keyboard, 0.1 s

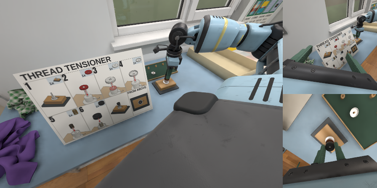R 154 346 439, 1 100 0, 10 0 100, 29. L -294 93 30, 17 28 94, 88 38 -28, 110. Base. Head -42 50. Camera 1202, 0 76 64, 100 0 0

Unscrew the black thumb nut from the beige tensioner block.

R> q11 x10
